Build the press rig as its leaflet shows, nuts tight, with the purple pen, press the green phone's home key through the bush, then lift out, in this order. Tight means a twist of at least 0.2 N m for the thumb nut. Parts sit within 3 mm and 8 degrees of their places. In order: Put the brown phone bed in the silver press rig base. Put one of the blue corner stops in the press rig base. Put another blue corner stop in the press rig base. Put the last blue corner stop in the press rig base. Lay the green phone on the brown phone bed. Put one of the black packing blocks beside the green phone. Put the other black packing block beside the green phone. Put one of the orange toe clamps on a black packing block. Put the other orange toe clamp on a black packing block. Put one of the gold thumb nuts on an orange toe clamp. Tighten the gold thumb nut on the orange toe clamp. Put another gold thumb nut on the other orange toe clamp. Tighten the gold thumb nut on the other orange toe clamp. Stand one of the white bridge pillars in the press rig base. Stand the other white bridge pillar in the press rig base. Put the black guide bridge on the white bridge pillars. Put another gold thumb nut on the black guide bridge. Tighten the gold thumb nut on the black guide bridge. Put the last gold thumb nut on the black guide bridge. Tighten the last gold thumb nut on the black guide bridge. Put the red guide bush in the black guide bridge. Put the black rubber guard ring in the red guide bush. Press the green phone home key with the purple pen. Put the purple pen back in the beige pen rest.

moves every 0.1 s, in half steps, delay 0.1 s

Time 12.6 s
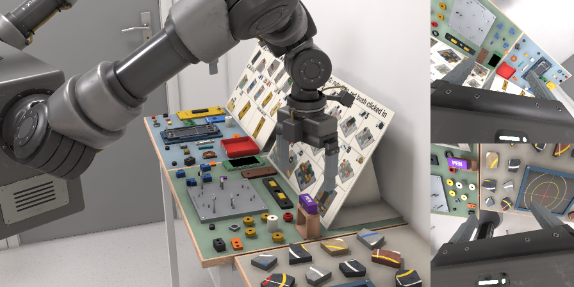C522 R536620494500600500560500420110e509525443 L484597613500600500440500580110e422529606

hold
R500496500 L500496500
R500484500e500484500 L500484500e500484500
R500468500e500468500 L500470500e498468501
R498454501e500456500 L498454501e500456500
R497444500e497450500 L497444500e501452494
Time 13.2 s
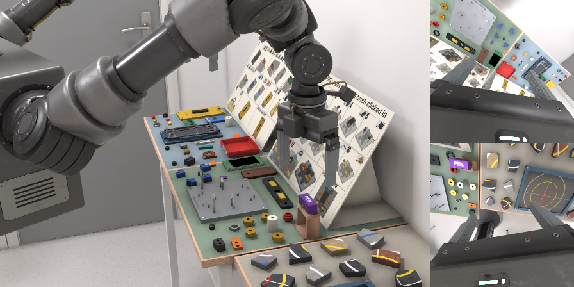C522 R536615494500600500560500420110e509519442 L484593613500600500440500580110e422524605

R500446500e497450500 L499444498e501452494
R500448500e497452500 L500448500e499452496
R500458500e500458500 L500458500e500456500
R500456500e500456500 L500458500e500456500
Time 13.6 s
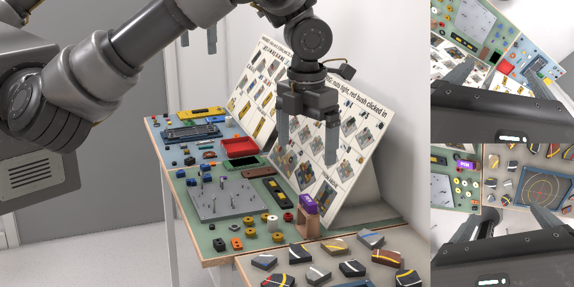C522 R536606494500600500560500420110e508512442 L484583613500600500440500580110e422516605

R500460500e501456502 L500458500e500458503
R500454500e500454500 L500454500e500454500
R499456498e500456500 L500456500e500456500
R500456500e500458500 L500456500e500456500
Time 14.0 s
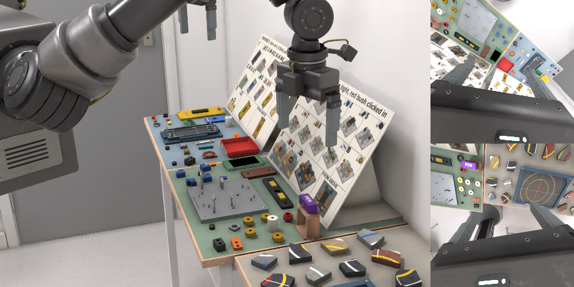C522 R536597494500600500560500420110e509503442 L484574613500600500440500580110e422507605

R500466500e503462500 L500464500e499460506
R500476500e506470501 L500476500e499470508
hold
hold
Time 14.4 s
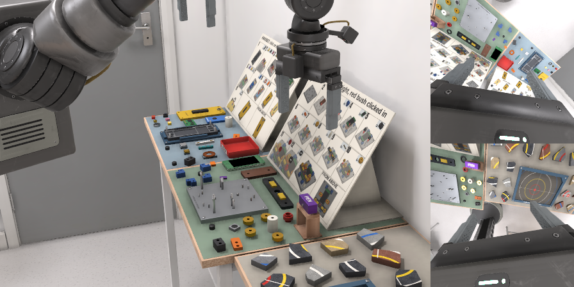C522 R536590494500600500560500420110e509494443 L484567613500600500440500580110e422499606

hold
hold
hold
hold
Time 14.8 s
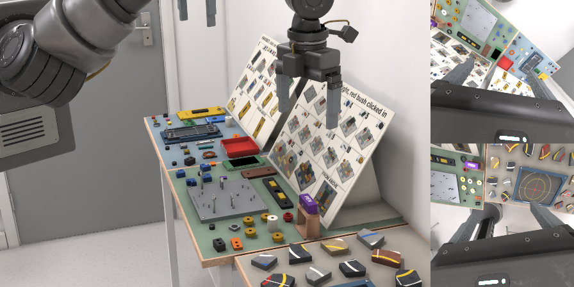C522 R536590494500600500560500420110e509495442 L484567613500600500440500580110e422499606

R498500501 L498500501 B500500505
B500500514
B500500525
R499498506 L498500504 B500500536
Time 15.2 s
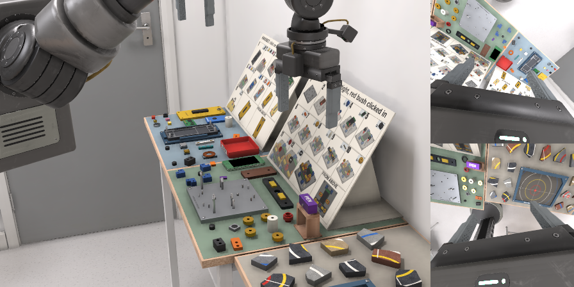C522 R536590496500600500561500421110e510495445 L482567614500600500439500579110e421499606

L496500505 B500500546
B500500556
L495500504 B500500564
R498498501 B500500571
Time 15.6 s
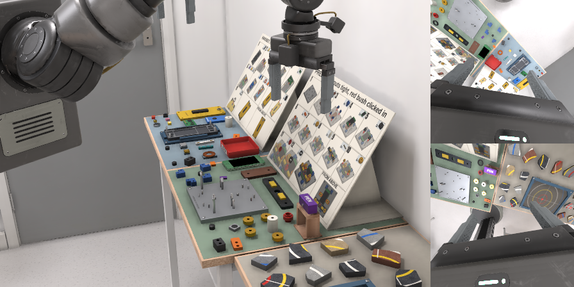C522 R535590516500600500570500429110e516495461 L467567626500600500430500571110e407499611

R497498502 B500500574
B500500580
B500500583
R498498501 B500500583
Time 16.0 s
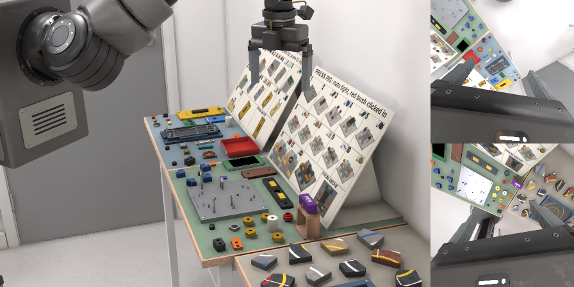C522 R528590549500600500584500446110e521495491 L437567642500600500416500554110e382499614

L497498500 B500500583
B500500581
B500500577
B500500573
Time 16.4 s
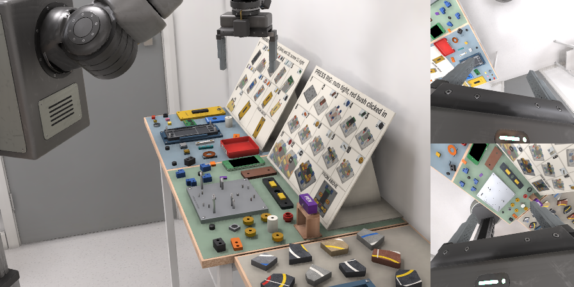C522 R511590583500600500594500467110e518495525 L402567652500600500406500533110e354499611

B500500566
B500500559
L503500498 B500500550
R503500498 B500500541
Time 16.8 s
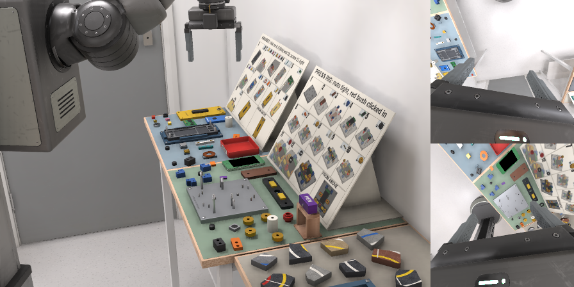C522 R492590606500600500599500486110e510495551 L371567653500600500401500514110e333499604

B500500531
R503500498 L504498499 B500500519
R502500496 B501500508
B509500501
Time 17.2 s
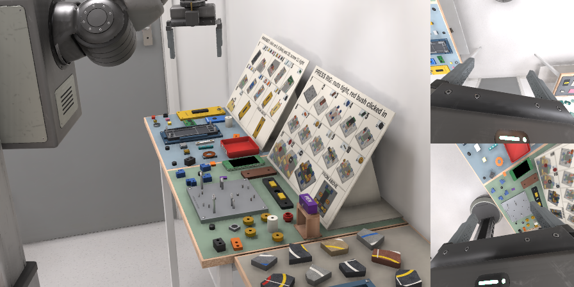C522 R482590616500600500600500496110e505495563 L357567651500600500400500504110e323499599

B524500499
B538500499
R501506514 B547500499
L499510516 B548500499
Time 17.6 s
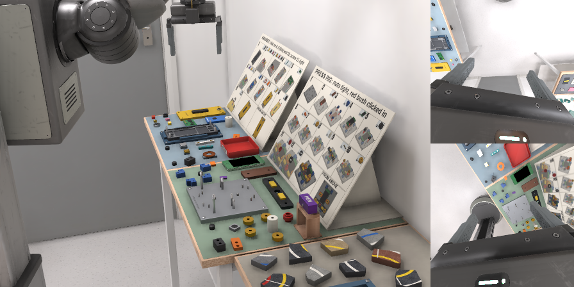C522 R482589626500600501600500496110e506495576 L358566660500600501400500504110e324499612

B541500500
B526500500
B510500499
B501500495
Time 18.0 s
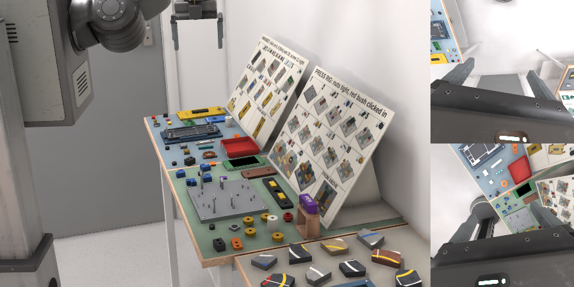C522 R483591644500600499600500496110e506495588 L359569679500600499400500504110e325499623

B499500488
B499500480
B499500473
L507512520 B500500467
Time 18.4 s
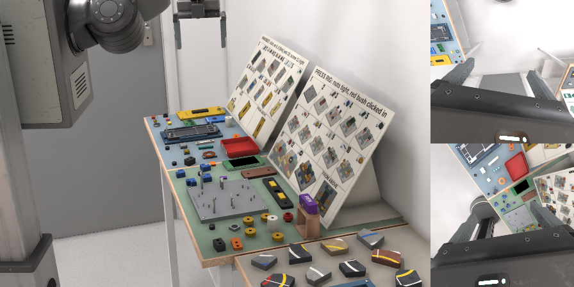C522 R487588634500600501600500492110e510494581 L364565674500600501400500508110e330499626

R506510518 B501500460
B501500453
B500500447
R498494484 B499500441
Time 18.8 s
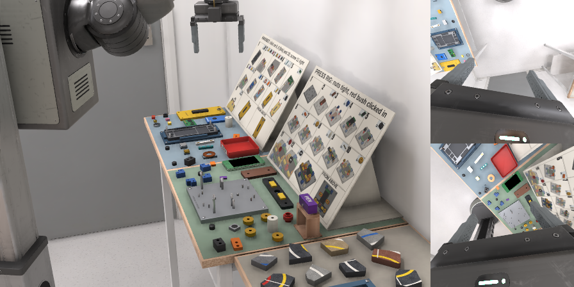C522 R501590625500600499598500480110e516495565 L383568680500600499402500520110e344499633

L501494492 B499500436
R501502502 B500500431
B500500428
B500500422
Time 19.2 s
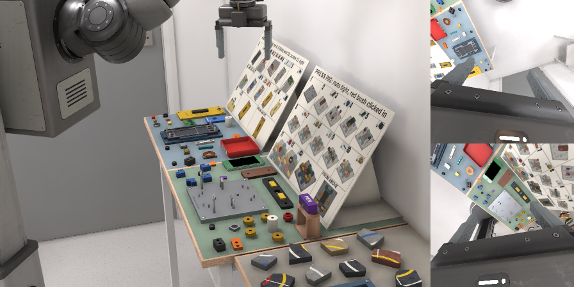C522 R517590599500600500592500462110e521495537 L412567675500600500408500538110e366499637

R499498496 B500500419
B500500418
L499498496 B500500413
B500500413
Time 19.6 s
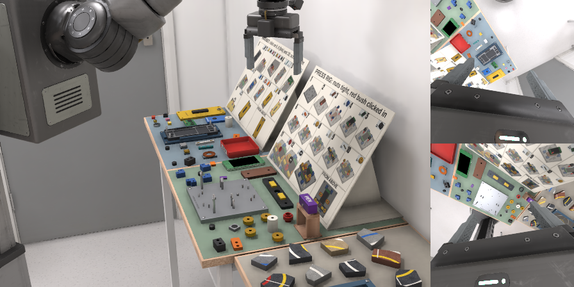C522 R530590570500600500583500444110e522495512 L442567665500600500417500556110e386499638

B500500413
B500500411
L499498498 B500500411
B500500413
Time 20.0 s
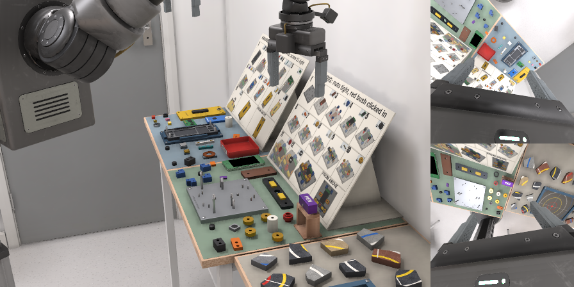C522 R537590531500600500566500425110e514495477 L477567646500600500434500575110e415499633

B500500414
B500500414
B500500417
B500500422
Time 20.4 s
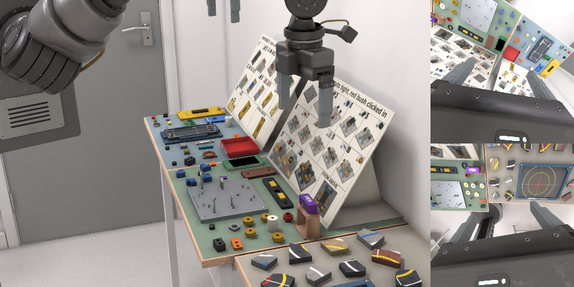C522 R534590492500600500545500411110e498495446 L504567618500600500455500589110e442499621

B500500424
B500500430
L497500502 B500500434
L498500504 B500500438
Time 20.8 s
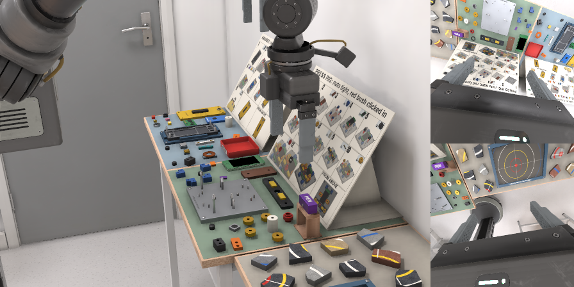C522 R523590460500600500525500403110e479495422 L521567589500600500475500597110e461499606

B500500445
B500500450
B500500457
R501500502 L500500503 B500500463
